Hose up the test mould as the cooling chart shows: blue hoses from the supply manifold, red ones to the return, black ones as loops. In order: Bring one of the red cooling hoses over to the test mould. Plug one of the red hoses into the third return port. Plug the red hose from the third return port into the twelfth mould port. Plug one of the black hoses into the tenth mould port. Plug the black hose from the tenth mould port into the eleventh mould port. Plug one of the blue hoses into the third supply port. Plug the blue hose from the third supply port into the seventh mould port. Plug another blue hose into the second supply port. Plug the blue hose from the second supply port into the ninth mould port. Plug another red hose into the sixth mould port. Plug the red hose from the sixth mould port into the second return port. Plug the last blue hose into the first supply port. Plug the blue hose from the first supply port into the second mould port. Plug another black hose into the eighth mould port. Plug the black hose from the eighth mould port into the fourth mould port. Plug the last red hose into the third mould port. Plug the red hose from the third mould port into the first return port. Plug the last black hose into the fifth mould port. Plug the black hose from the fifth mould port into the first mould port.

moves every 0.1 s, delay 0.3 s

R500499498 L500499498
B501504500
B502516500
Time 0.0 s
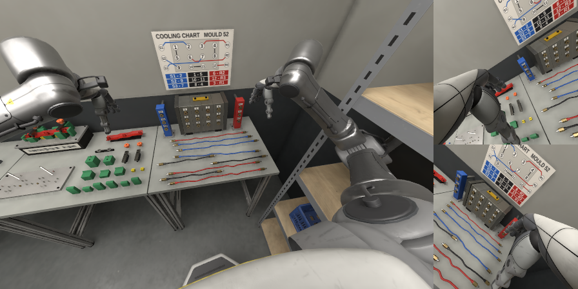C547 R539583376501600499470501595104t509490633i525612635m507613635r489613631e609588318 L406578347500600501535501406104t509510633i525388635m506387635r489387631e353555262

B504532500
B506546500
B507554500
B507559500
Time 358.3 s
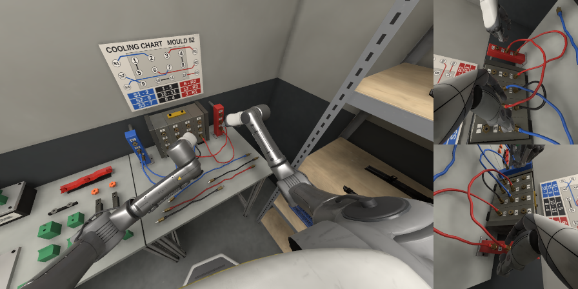C547 R516638411502576565400499504011t517531622i518570624m506547580r489543572e568629307 L455638365452581535460516410010t517468622i518431624m507453580r489456572e409626268

R510509485501516499500e482516478 L488508467497483498500
R510510485500516499500 L488509467496483497500
R510511485500517499500 L488509467496483497500e509511486
R511512485501517500500 L487509467496483498500
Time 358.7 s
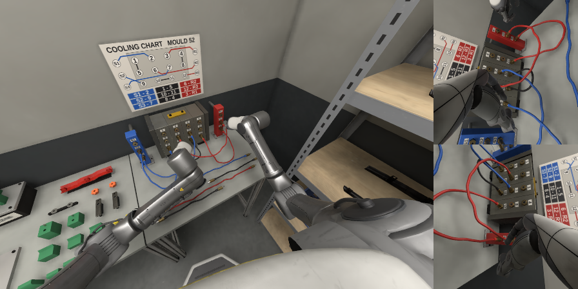C547 R521640406517576563404498528011t517531622i518570624m506547580r489543572e564636298 L451641351450584520483513402010t517468622i518431624m507453580r489456572e412633261

R511513485501517500500e489510480 L488511469497483498500
R512513485500516499500e498507483 L490513471497483497500
R512513485500516499500e502505486 L495516476498483497500e520511482
R511513486500517500500e502504487 L499519481499483498500
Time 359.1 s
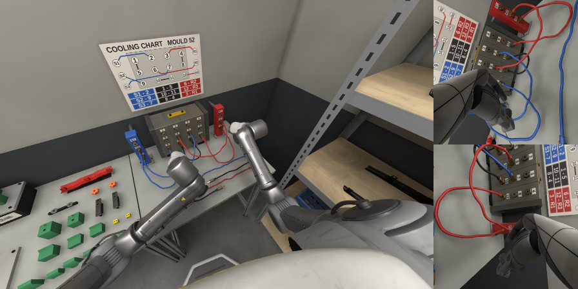C547 R526645401531576557413498549011t517531622i518570624m506547580r489543572e557641288 L446645337451587505506509401010t517468622i518431624m507453580r489456572e416637254

R511512487501517500500e502504489 L500522485500483499500
R511513487501516500500e503503490 L501523486500483499500
R511516487500516500500e503503490 L501523486500483498500
R511520488500516499500e504502492 L500523486501484498500
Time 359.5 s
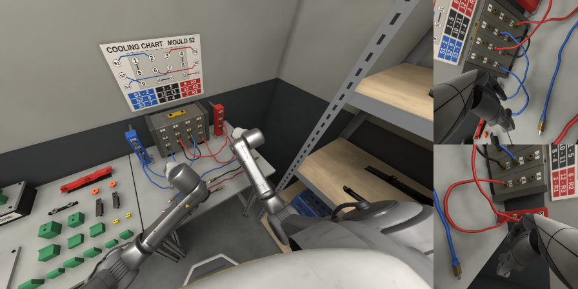C547 R531650395543576548427498568011t517531622i518570624m506547580r489543572e557644282 L444651328456589492530506405010t517468622i518431624m507453580r489456572e423642247

R508527490500515499500e508501494 L500525489501485498500
R506531492501512500500e506501494 L499527492500487498500
R504532495501508500500e507500496 L497526497500490499500
R501529497500505500500e509499500 L496524501500494500500
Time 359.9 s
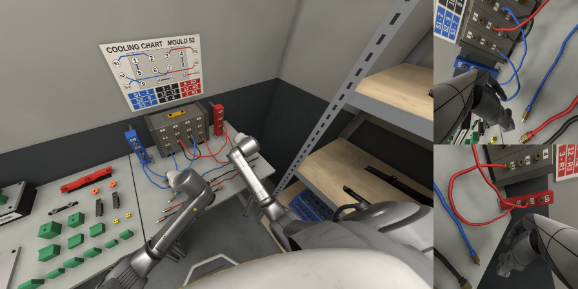C547 R536657390553576537445497583011t517531622i518570624m506547580r489543572e559646277 L445661322461591483552506414010t517468622i518431624m507453580r489456572e429645241

R500522499 L496520503501496500500
R500515499 L496515503
R500507499 L497507501
R500502498501500500500 L499502499500500500500
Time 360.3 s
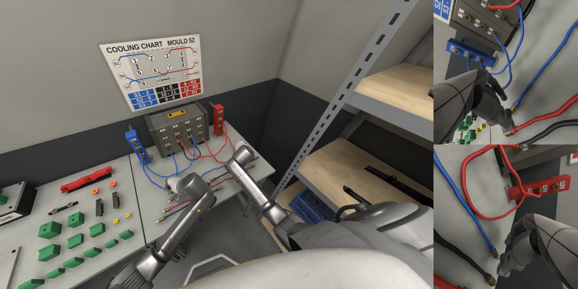C547 R538670388558576530456497590011t517531622i518570624m506547580r489543572e562646275 L444672321465591477564505423010t517468622i518431624m507453580r489456572e433646239

L500499499
hold
hold
hold
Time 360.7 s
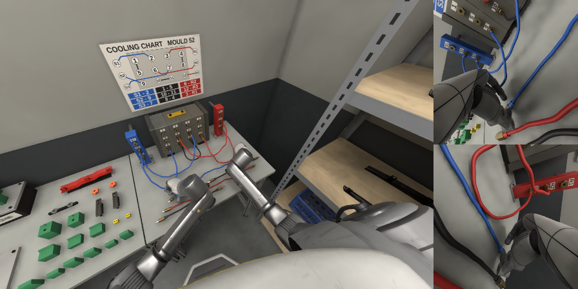C547 R538675388558576530457497590011t517531622i518570624m506547580r489543572e563646275 L443676322466591477565505424010t517468622i518431624m507453580r489456572e434646239

hold
R499499499
R499500499 L500502499
R499502499 L501504500
R499504499 L502505500
R499505499 L503504500
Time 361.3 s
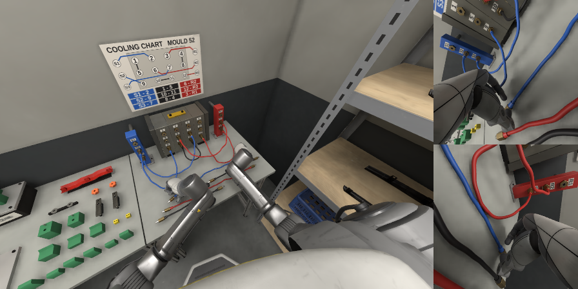C547 R538675388558576530457497590011t517531622i518570624m506547580r489543572e562646275 L443676322466591477565505424010t517468622i518431624m507453580r489456572e434646239

R499504499 L502504499
R500502499 L500503499
R500501499
R500501499 L499501499
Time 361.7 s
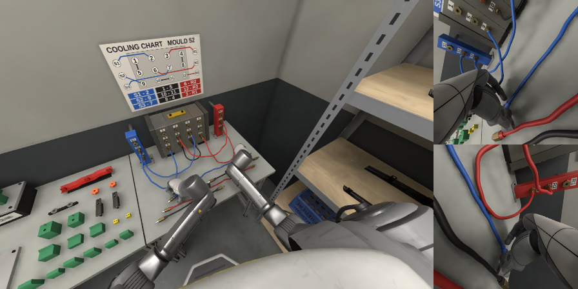C547 R538677388558576530457497590011t517531622i518570624m506547580r489543572e562646274 L444678323466591477565505424010t517468622i518431624m507453580r489456572e434646239

R499501499 L500502499
R500499499i500499500 L499499499
L500499499
hold
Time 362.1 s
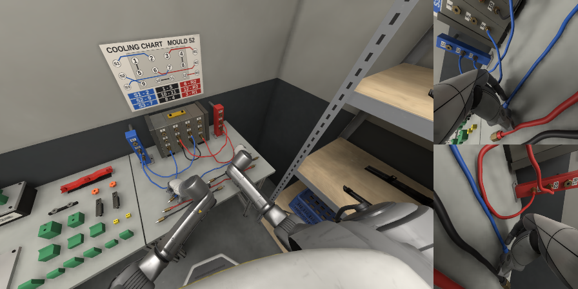C547 R538678389558576530457496590011t517531622i518570624m506547580r489543572e562646275 L444679323466591477565505424010t517468622i518431624m507453580r489456572e434646239

hold
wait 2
R499499499i500499500 Li500501500
Rt500503500i500496500 Lt500496500i500504500
R499499498t501504500i501495500 L499500500t501495500i501505500
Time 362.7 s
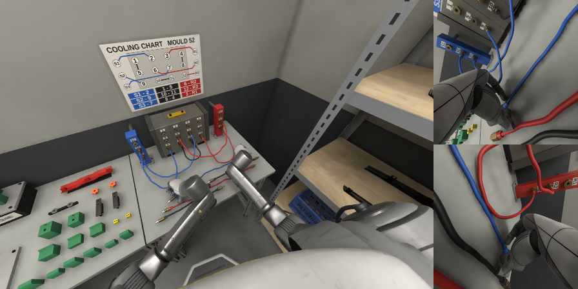C547 R538678389558576530457497590011t517531622i518570624m506547580r489543572e562646274 L444679323466591477565505424010t517468622i518431624m507453580r489456572e435646239

Rt501504500i501495500 Lt501495500i501505500
Rt501504500i501494500 Lt501495500i501505500
Rt500504500i500495500 Lt501495500i500505500
Rt500504500i500494499 Lt501495500i500505500
Rt501504500i501494499 Lt500498499i500502499
